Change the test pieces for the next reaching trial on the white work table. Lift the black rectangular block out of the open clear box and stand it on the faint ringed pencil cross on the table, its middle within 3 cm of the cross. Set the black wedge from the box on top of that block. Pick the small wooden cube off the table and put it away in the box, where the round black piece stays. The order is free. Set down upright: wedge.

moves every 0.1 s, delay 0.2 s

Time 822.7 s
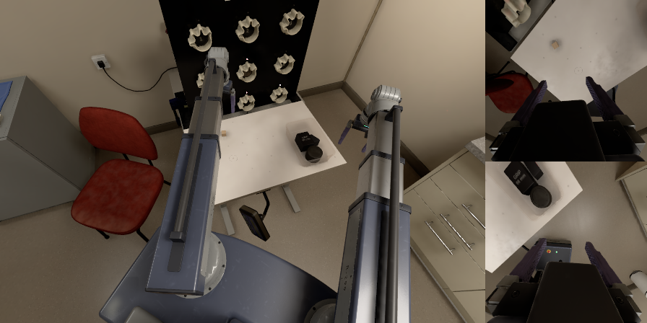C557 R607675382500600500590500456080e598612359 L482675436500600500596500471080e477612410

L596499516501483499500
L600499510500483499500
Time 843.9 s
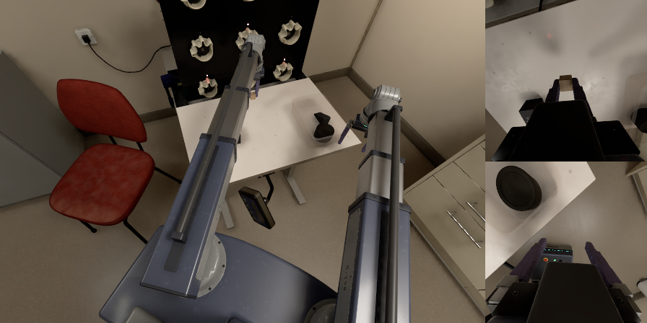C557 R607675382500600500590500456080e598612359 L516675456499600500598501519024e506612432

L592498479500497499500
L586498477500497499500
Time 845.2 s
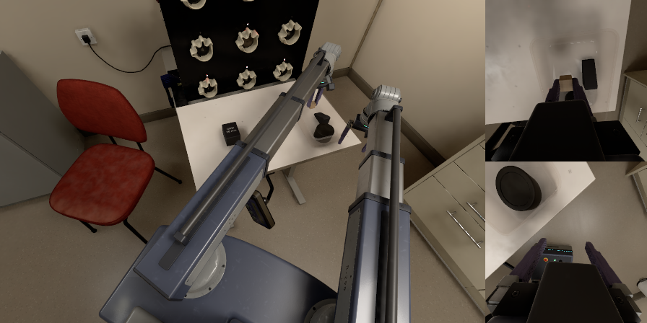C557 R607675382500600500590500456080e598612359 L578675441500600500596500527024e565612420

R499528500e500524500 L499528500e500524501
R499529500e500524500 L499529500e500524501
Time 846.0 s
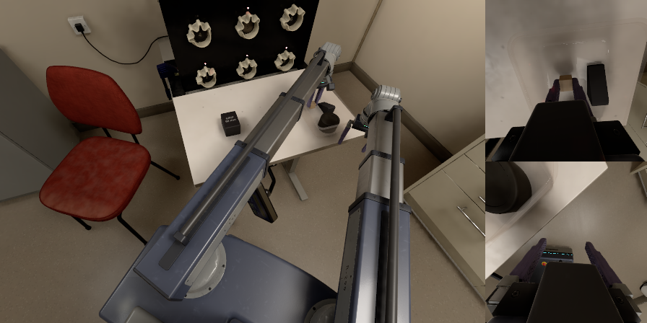C557 R607675382500600500590500456080e598612359 L578675441500600500596500527024e565612420

hold
hold
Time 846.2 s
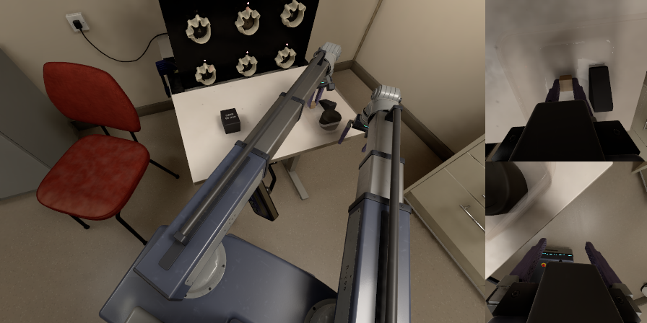C557 R607675382500600500590500456080e598612359 L578675441500600500596500527024e565612420

L499499499500500500521
hold
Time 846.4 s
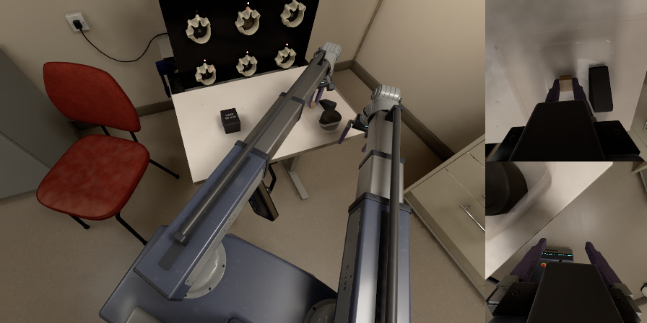C557 R607675382500600500590500456080e598612359 L578675441500600500596500527024e565612420

hold
L500499500
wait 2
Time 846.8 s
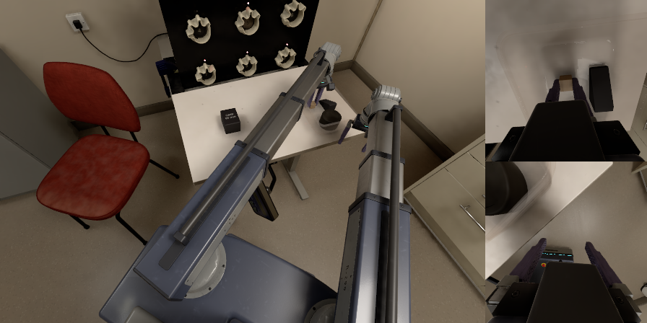C557 R607675382500600500590500456080e598612359 L578675441500600500596500527026e565612420

hold
hold
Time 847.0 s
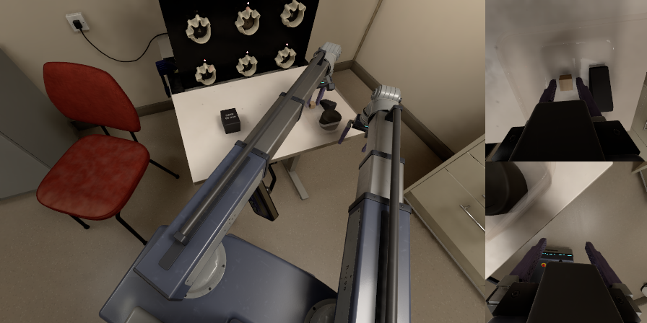C557 R607675382500600500590500456080e598612359 L578675441500600500596500527044e565612420

R499497499 L500497499
R499491499e500492499 L500490499e500492500
R500482499e500483500 L500482499e500483500
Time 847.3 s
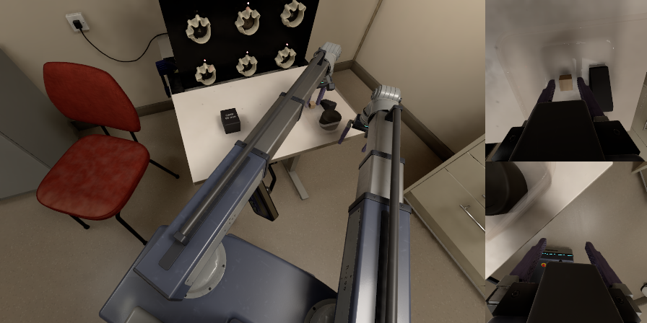C557 R607675382500600500590500456080e598612359 L578675441500600500596500527045e565612420

R500475499e500478500 L499475500e500478500
R500475499e500476500 L499475500e500476500
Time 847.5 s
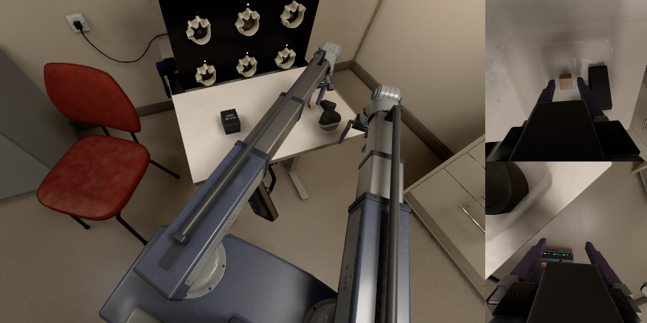C557 R607675382500600500590500456080e598613359 L578675441500600500596500527045e565613420

R499479500e500481500 L499479500e500481500
R500488500 L500488499
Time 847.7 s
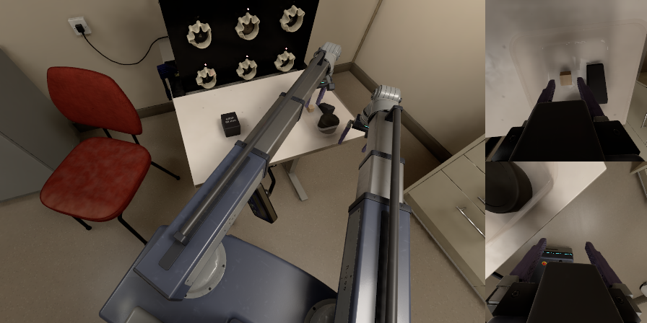C557 R607675382500600500590500456080e598613359 L578675441500600500596500527045e565613420

hold
hold
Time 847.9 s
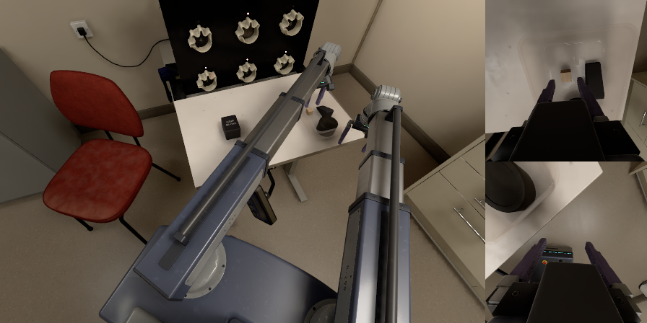C557 R607675382500600500590500456080e598613359 L578675441500600500596500527045e565613420

hold
hold
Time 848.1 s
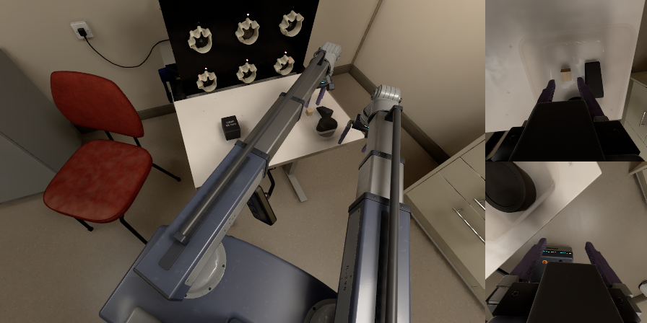C557 R607675382500600500590500456080e598612359 L578675441500600500596500527045e565612420

hold
L508499498
L527499494500499500500
L547499489
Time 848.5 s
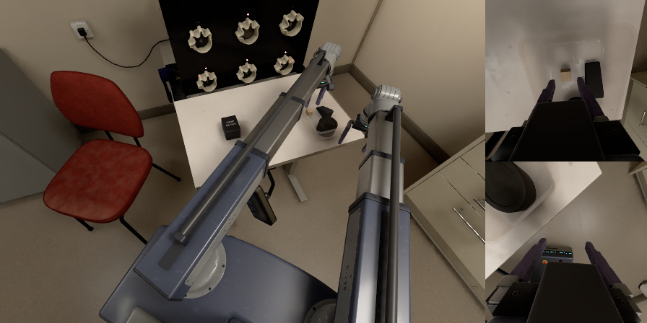C557 R607675382500600500590500456080e598612359 L578675441500600500596500527045e565612420

L550499487500499500500
L533499490
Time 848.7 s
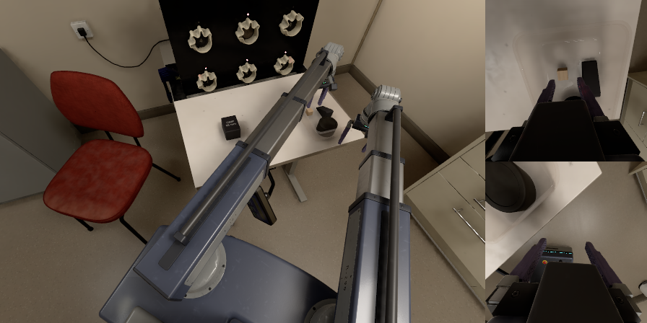C557 R607675382500600500590500456080e598612359 L583675440500600500596500528045e569612419

hold
hold
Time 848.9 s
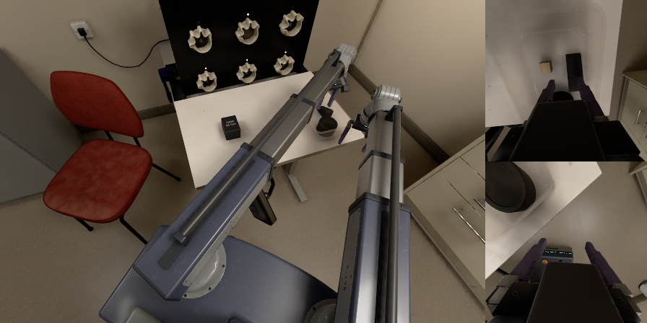C557 R607675382500600500590500456080e598612359 L593675437500600500596500528045e579612417

hold
hold
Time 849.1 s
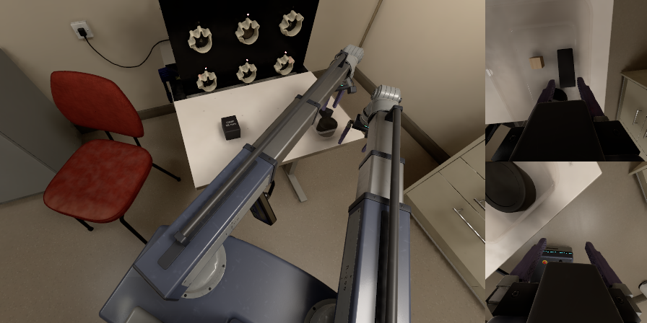C557 R607675382500600500590500456080e598612359 L597675436500600500596500528045e582612416

R499501500 L500501500
R499507500e500509500 L500507500e500509500
